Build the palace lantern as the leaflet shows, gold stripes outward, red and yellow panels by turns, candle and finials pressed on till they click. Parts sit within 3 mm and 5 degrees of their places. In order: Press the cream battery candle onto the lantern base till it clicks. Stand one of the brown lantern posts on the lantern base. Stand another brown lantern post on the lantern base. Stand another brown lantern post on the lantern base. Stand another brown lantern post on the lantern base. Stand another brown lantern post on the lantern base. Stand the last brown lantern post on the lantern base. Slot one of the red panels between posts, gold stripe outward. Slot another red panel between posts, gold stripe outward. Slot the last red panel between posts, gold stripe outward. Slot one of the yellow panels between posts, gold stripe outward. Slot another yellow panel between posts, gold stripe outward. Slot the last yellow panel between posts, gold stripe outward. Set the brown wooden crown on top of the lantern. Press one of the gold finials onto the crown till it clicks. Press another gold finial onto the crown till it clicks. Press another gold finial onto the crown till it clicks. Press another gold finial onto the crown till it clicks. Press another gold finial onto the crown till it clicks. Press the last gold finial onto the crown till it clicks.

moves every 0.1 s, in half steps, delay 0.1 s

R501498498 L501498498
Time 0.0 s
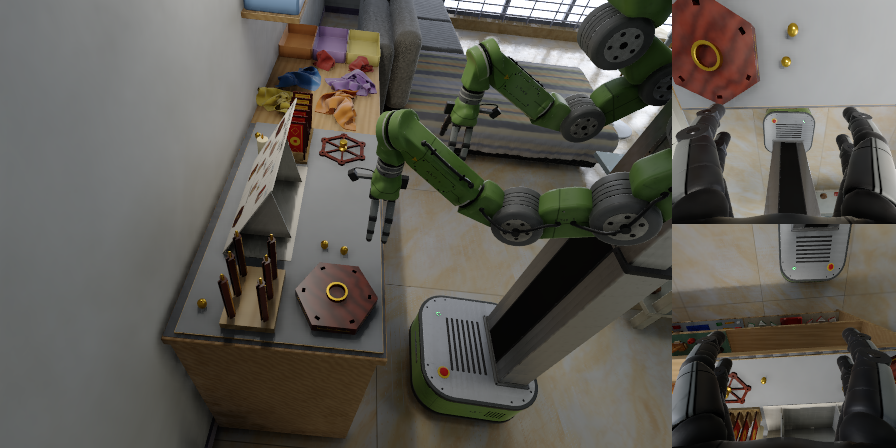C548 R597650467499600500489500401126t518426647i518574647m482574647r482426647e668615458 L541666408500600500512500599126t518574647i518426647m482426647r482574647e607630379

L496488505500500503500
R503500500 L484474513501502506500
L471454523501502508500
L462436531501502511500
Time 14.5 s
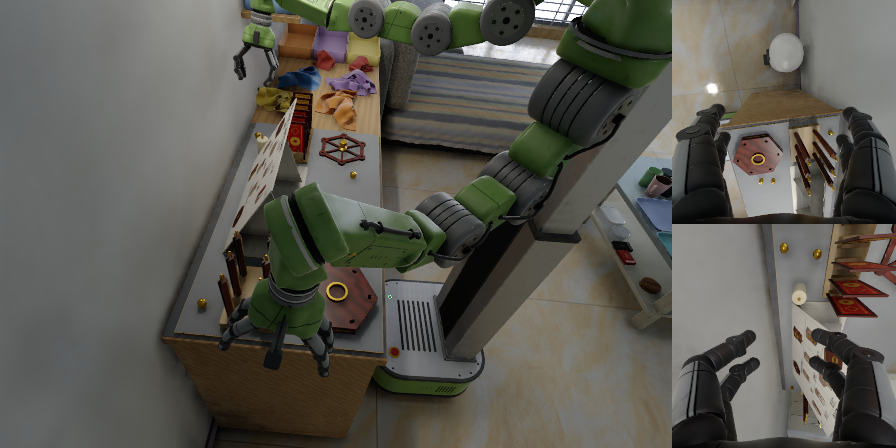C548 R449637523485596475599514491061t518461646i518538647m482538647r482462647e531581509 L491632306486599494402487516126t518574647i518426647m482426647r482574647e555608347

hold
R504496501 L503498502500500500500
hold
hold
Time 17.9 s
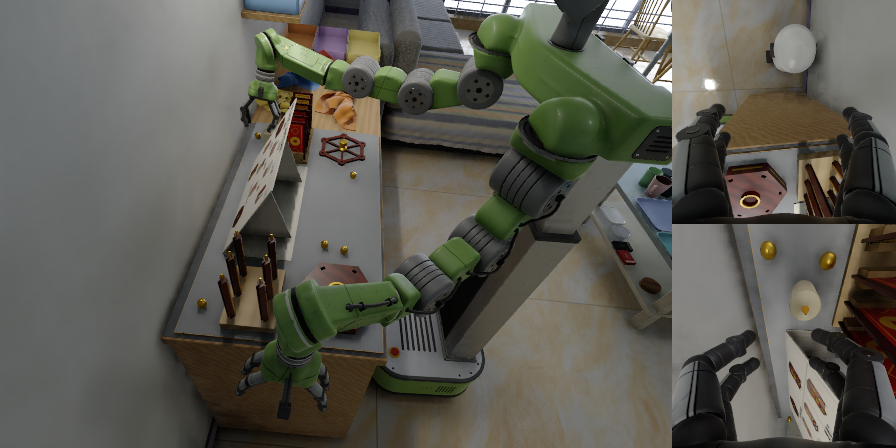C548 R449678523485596476599514491061t518461646i518538647m482538647r482462647e531623509 L492673305487599495401488512126t518574647i518426647m482426647r482574647e555648346

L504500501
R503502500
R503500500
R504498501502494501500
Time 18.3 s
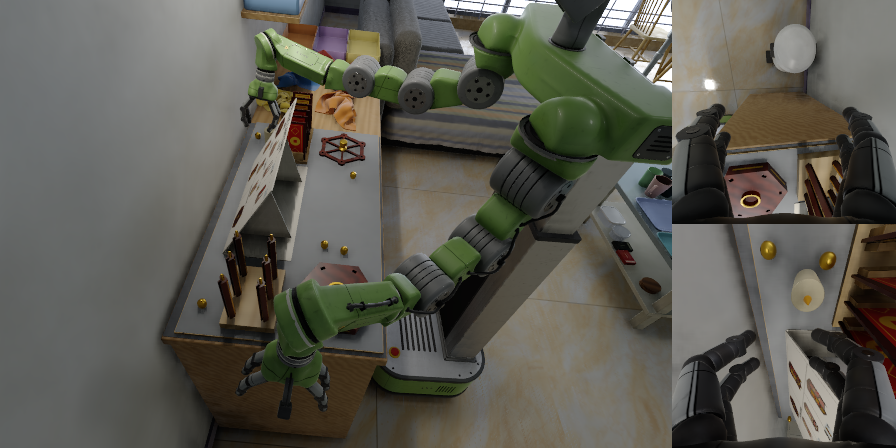C548 R449678523485596476599513491061t518461646i518538647m482538647r482462647e531623509 L492673305487599495401488512126t518574647i518426647m482426647r482574647e555648346

R506498502503488502500
R506496505505478504500
R505496509508470506500
R506496512509468507500
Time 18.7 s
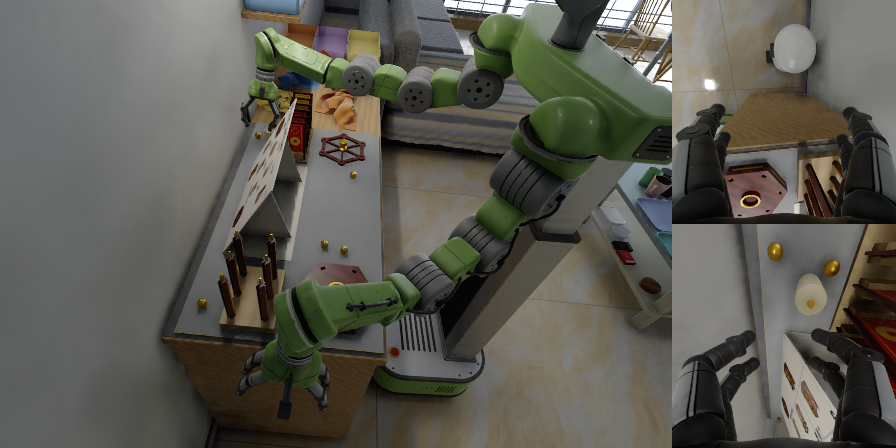C548 R449678524486596476599516504061t518461646i518538647m482538647r482462647e531622509 L492673305487599495401488512126t518574647i518426647m482426647r482574647e555648346

R507496511509468507500
R507496511508466506500
R507500511509466505500
R505498509511466506500e497500500
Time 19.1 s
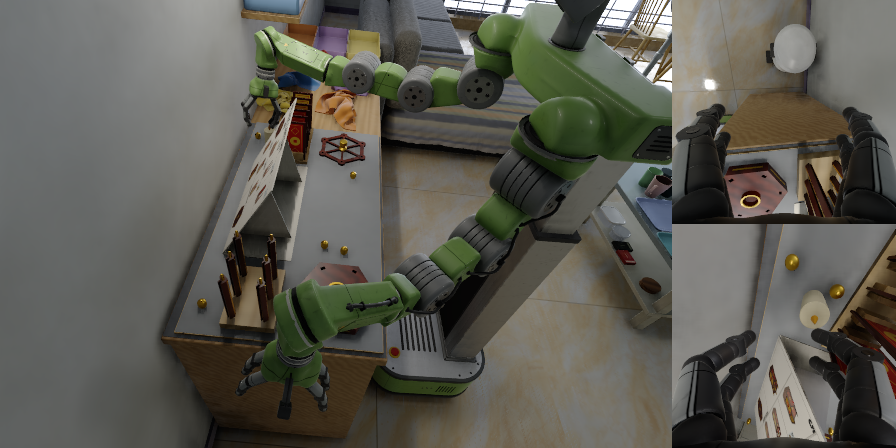C548 R450677526487597479594519529061t518461646i518538647m482538647r482462647e531620510 L492673305487599495401488512126t518574647i518426647m482426647r482574647e555648346

R505498509511466506500e497508500
R507494511508466506500e499502502
R508492509508468506500e502496501
R511496509509468507500
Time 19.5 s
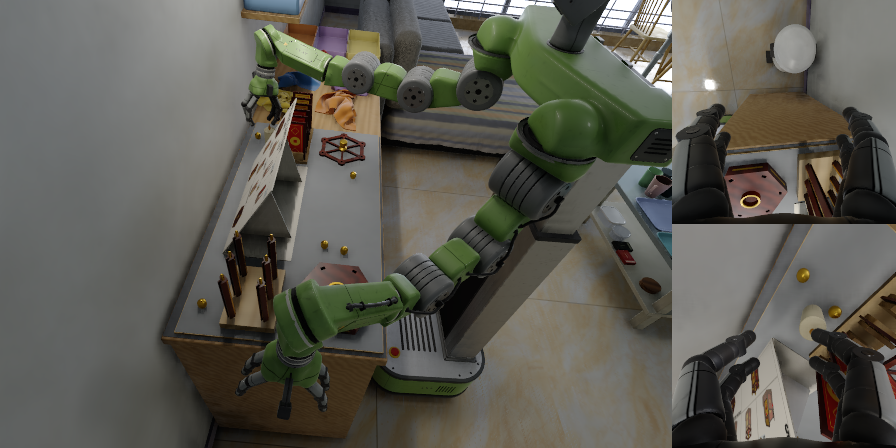C548 R450677528487598483582520553061t518461646i518538647m482538647r482462647e531621510 L492673305487599495401488512126t518574647i518426647m482426647r482574647e555648346

R511500509511466506500
R511504506509466505500
R510506503508466503500
R513510503509466502500
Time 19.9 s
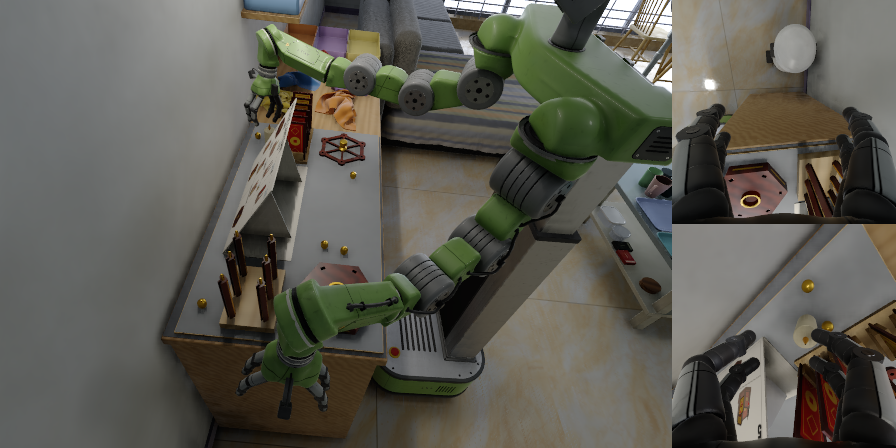C548 R451677530487598486566519573061t518461646i518538647m482538647r482462647e532622510 L492673305487599495401488512126t518574647i518426647m482426647r482574647e555648346

R512508504510466503500
R512510502510466503500
R512510502510466503500
R512510502510468503500
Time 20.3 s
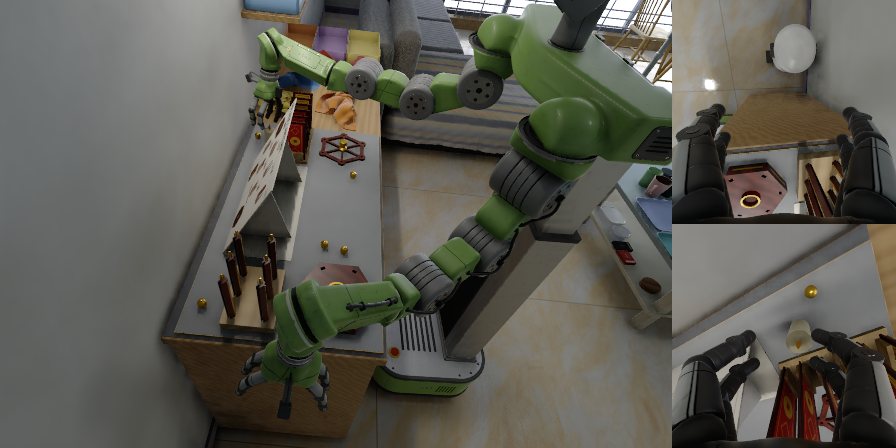C548 R453680531488599490545514588061t518461646i518538647m482538647r482462647e533624509 L492673305487599495401488512126t518574647i518426647m482426647r482574647e555648346

R512510502510468503500
R509510502508472503500
R508508503504480501500
R505502504503488500500
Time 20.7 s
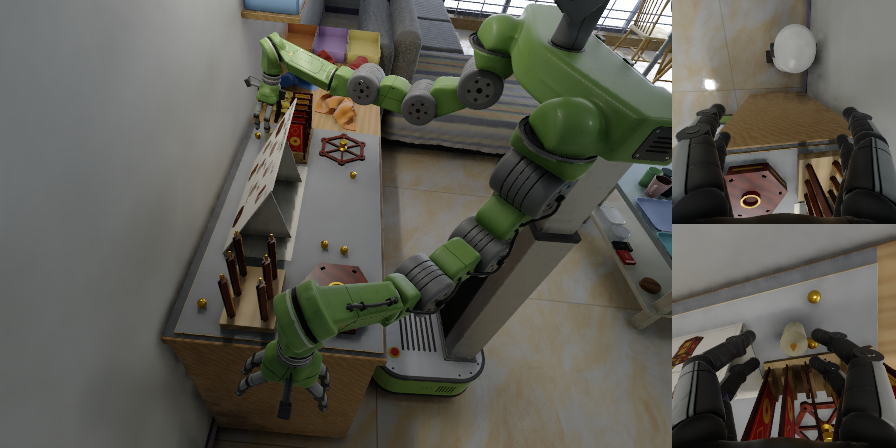C548 R454682531487599494524509597061t518461646i518538647m482538647r482462647e535628507 L492673305487599495401488512126t518574647i518426647m482426647r482574647e555648346

R504500501
hold
hold
hold
hold
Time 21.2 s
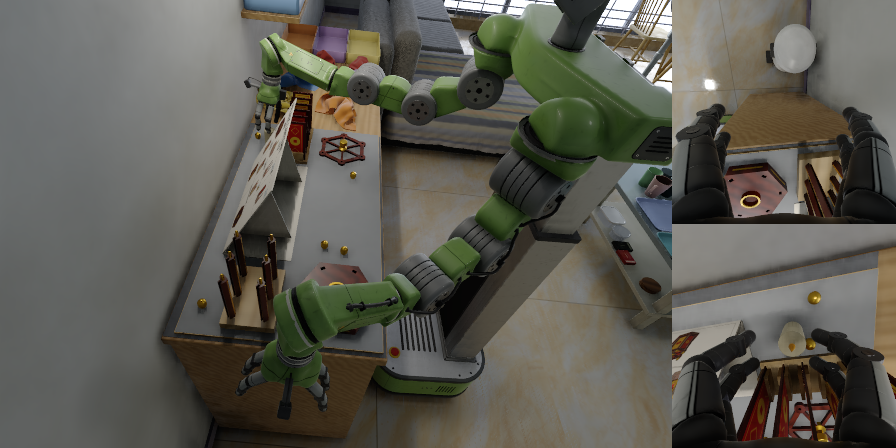C548 R455682531488599494521508597061t518461646i518538647m482538647r482462647e535628507 L492673305487599495401488512126t518574647i518426647m482426647r482574647e555648346

hold
R502498501
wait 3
R505504504
R508512506
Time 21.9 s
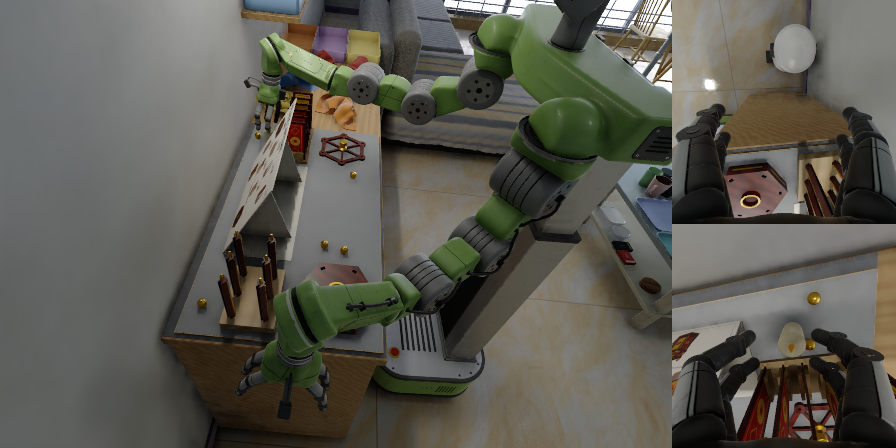C548 R454682531488599494521508597061t518461646i518538647m482538647r482462647e535627507 L492673305487599495401488512126t518574647i518426647m482426647r482574647e555648346

R509524507
R509530507
R508536506
R506534502500500503500
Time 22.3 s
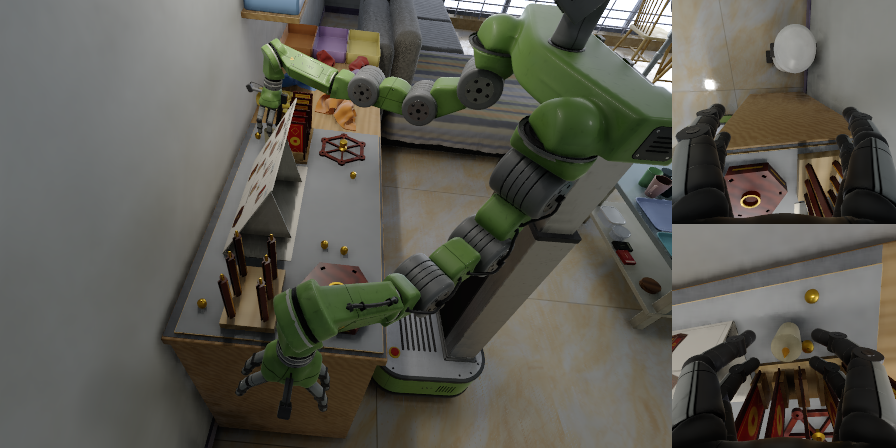C548 R455688533488599494521508597061t518461646i518538647m482538647r482462647e536630508 L492673305487599495401488512126t518574647i518426647m482426647r482574647e555648346

R504526498
R502518497
R504510498
hold
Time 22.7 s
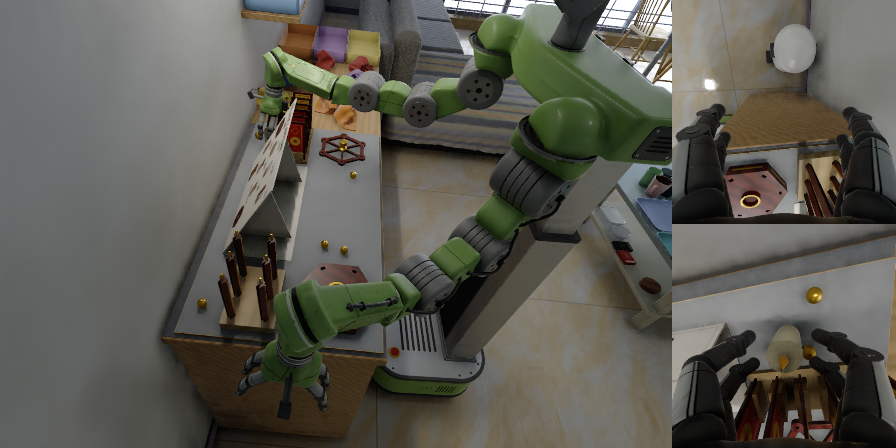C548 R456693533487599494521508597061t518461646i518538647m482538647r482462647e537634508 L492673305487599495401488512126t518574647i518426647m482426647r482574647e555648346

R503498500
hold
Rt500503500i500497500m500497500r500503500
Rt500505500i500495500m500495500r500505500
